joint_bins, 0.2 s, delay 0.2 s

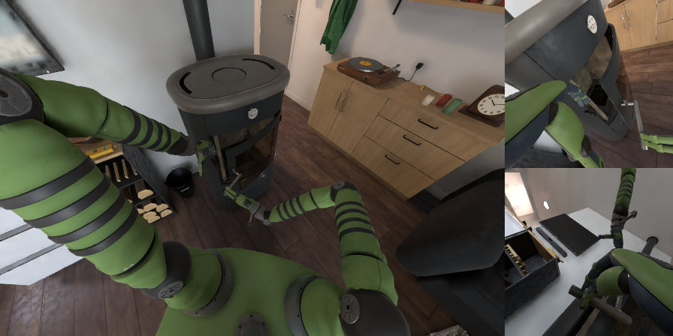R joints 13 98 25 104 -76 -68 -55, 474 237 726, 53 79 -29, -15 43 89, 12, tips 14 28 147, 22 55 143, 6 55 142. L joints -41 8 -56 137 32 -3 -52, 492 330 923, 0 0 -100, -100 0 0, 118, tips 15 27 141, 23 -110 144, 6 -110 144. Torso joints 424. Camera 46 17 1530, 60 13 -79, 21 -98 0

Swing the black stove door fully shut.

123 134 134 120 137 129 123 0 128 128 128 128 129 128 128 128 127 128 128 128 128 128 128 128 255 128 128 128 128 128 128 128 128 128 128
